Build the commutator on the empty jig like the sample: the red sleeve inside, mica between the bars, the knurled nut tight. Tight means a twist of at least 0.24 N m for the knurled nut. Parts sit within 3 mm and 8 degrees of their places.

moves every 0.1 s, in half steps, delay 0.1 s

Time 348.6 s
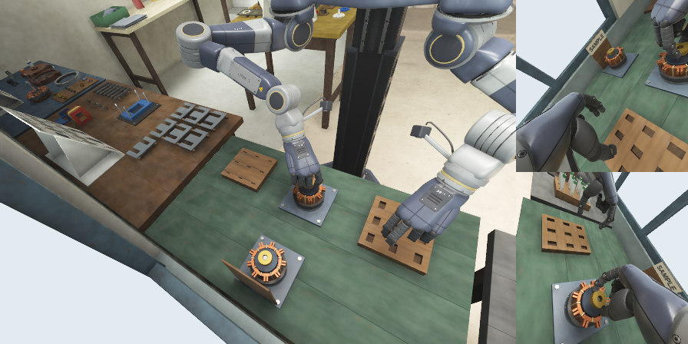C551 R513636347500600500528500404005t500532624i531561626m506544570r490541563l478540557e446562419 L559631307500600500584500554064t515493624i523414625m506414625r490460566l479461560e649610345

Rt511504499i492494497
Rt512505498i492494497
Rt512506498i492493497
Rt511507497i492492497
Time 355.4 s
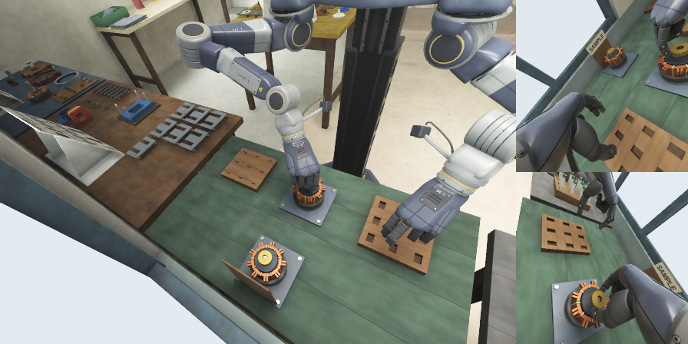C551 R513636347500600500528500404019t517523625i514570626m506544570r490541563l478540557e446562419 L559631307500600500584500554064t515493624i523414625m506414625r490460566l479461560e649610345

Rt487501500i512499500
Rt482506500i517494500
Rt484509500i515492500
Rt493509500i507491500
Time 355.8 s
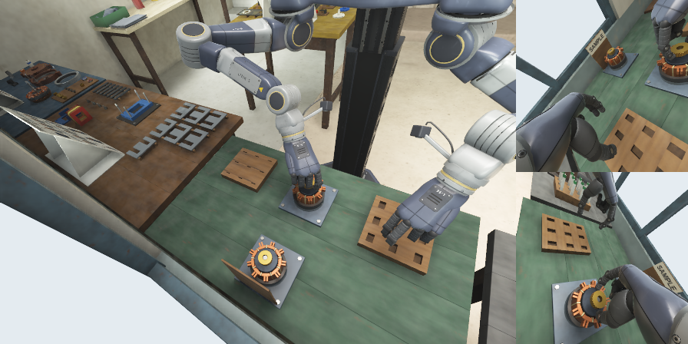C551 R513636347500600500528500404017t501524624i529568626m506544570r490541563l478540557e446562419 L559631307500600500584500554064t515493624i523414625m506414625r490460566l479461560e649610345

Rt502510500i498490499
Rt508511500i494489498
Rt509507500i494492498
Rt509505500
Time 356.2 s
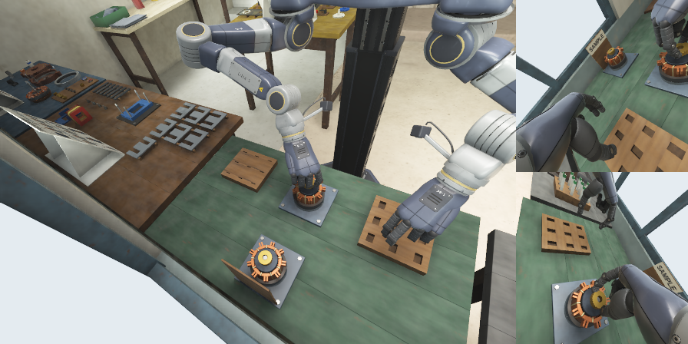C551 R513636347500600500528500404004t499533624i531559625m506544570r490541563l478540557e446562419 L559631307500600500584500554064t515493624i523414625m506414625r490460566l479461560e649610345

Rt509504499i494494497
Rt510504499i493495497
Rt511504498i492495497
Rt512505498i492494497
